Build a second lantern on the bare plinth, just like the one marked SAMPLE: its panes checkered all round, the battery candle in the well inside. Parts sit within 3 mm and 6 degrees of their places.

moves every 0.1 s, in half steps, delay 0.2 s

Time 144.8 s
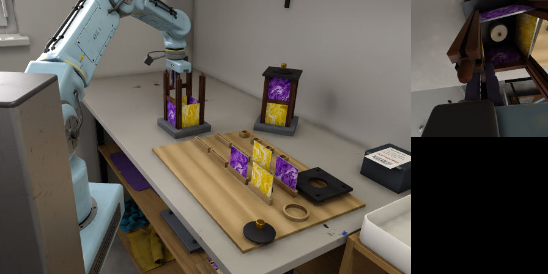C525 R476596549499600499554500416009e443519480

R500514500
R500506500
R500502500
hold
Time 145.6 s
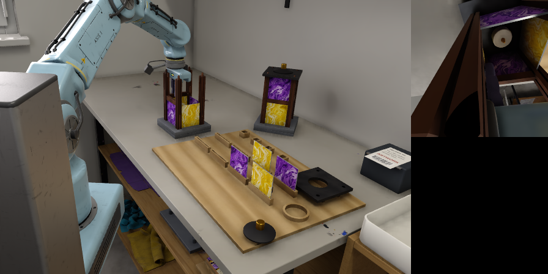C525 R476601549499600499554500416011e443521481

hold
hold
hold
R499482502500500500492
R497464503
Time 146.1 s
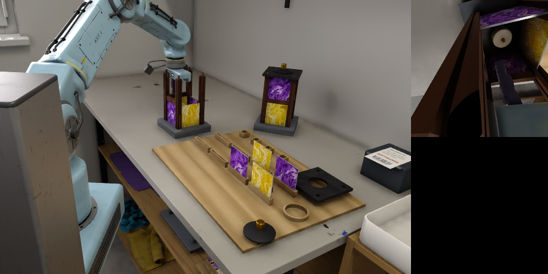C525 R476601549499600499554500416024e443521481

R497446501
R503438497500498500500
R519450476500488500500
R537474451500476500500
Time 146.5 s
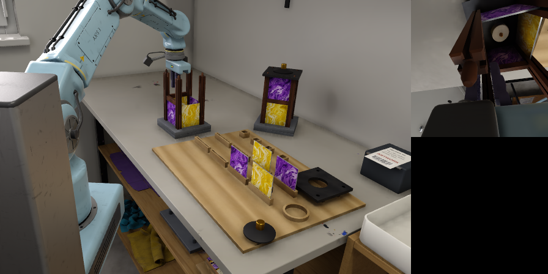C525 R476590549499600500554500416016e443517478

R549494436500468500500
R555506428500464500500
R555514428500464500500
R556512426500464500500
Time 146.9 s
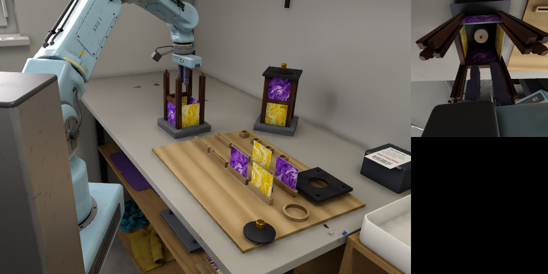C525 R486587536499600500572500430016e448506471

R556512426498464499500
R556512426498464499500
R555512428500464500500
R556512426500464500500
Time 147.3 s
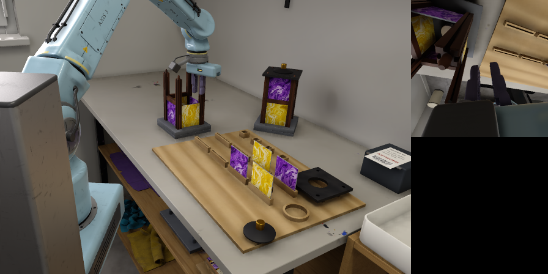C525 R498590520499600499588500453016e457499463

R556512426500464500500e535482465
R556512426500464500500
R555512428500466500500
R555512428500466500500
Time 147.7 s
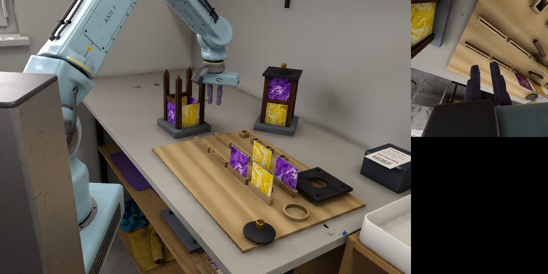C525 R510593504499600500598501479016e465495454

R555512428501464498500
R556512426501464498500
R556512426500464500500
R557512424500464500500
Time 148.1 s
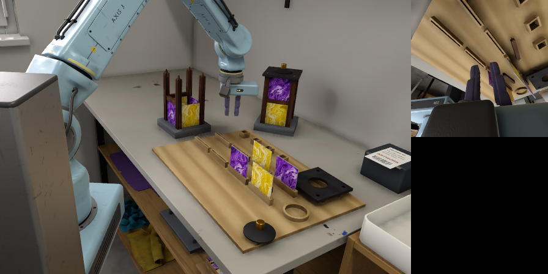C525 R523596488500600500600500506016e475493445

R556512426500464500500
R555512428500464500500
R555516430498466499500
R548516436500470500500
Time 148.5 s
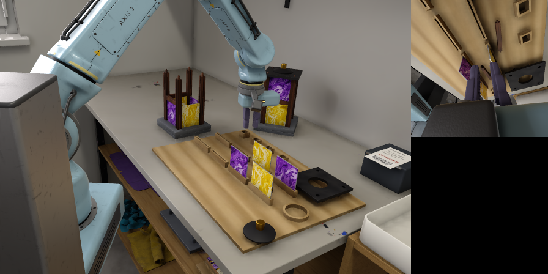C525 R535598472500600500594500534016e486493436

R529522458500480500500
R515526480500490500500
R504518495
hold
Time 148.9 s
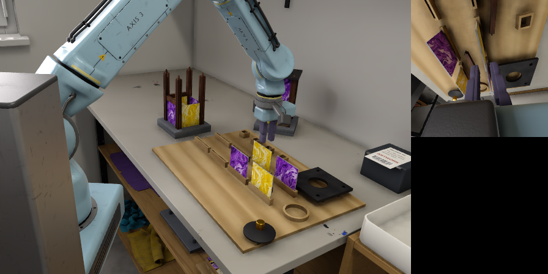C525 R542603462500600500587500549016e493496430

hold
hold
R501514507
R500526509
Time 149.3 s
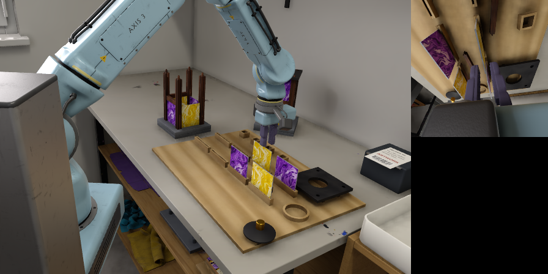C525 R543604462500600500587500549016e493496430

R503528508
R503522503
R502512501
hold
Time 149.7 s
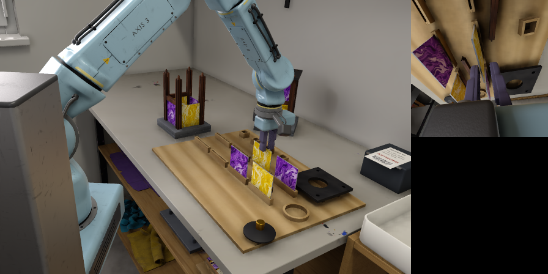C525 R543609463499600500587500549016e495499432

R500500500
hold
R500500500500500500484
hold
R500500500
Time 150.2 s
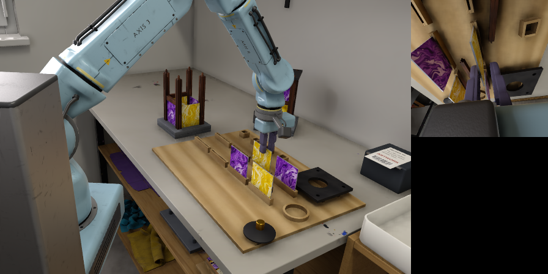C525 R543610463500600500587500549015e495500432

hold
hold
hold
R500496500
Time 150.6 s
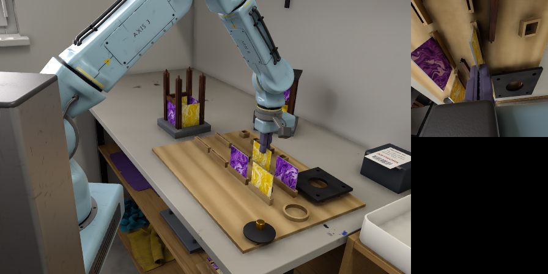C525 R543610463500600500587500549001e495500432

R500480500
R500460500
R497434503
R490418509
R469422532
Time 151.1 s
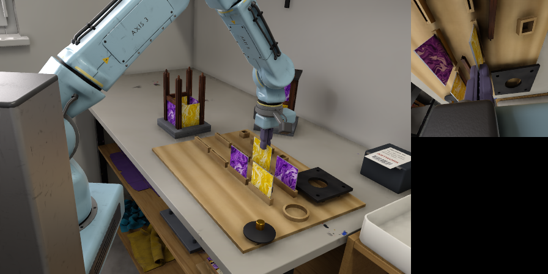C525 R543603463500600500587500549001e492495430

R448438554502500501500
R436450566502498501500
R433452569501498503500
R432454571501498503500
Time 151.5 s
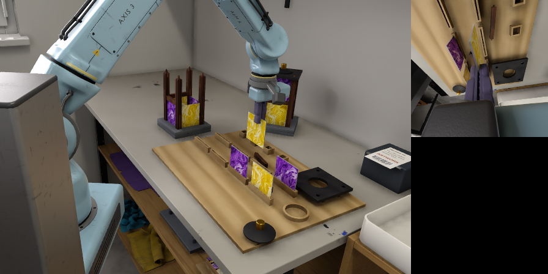C525 R535588472500600501587500549001e481488431

R433458569504498502500
R432456571
R433454569502498501500
R432456571501498503500
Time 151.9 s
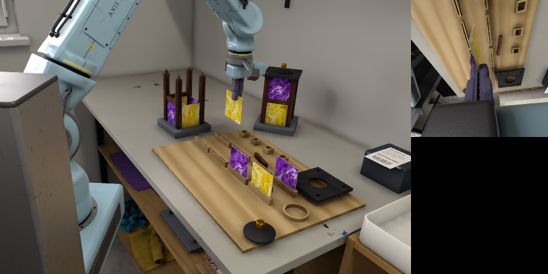C525 R520578487499600503586500550001e472484435

R433456569503500503500
R433456569504500502500
R433456569502498501500
R433456569502498501500
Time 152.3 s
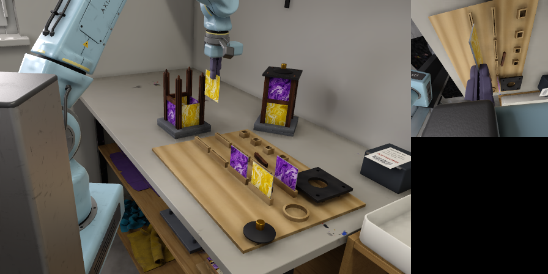C525 R505568503497600504586500551001e464483439

R433456569504498502500
R433456569
R436460568501498503500
R440480563501498503500
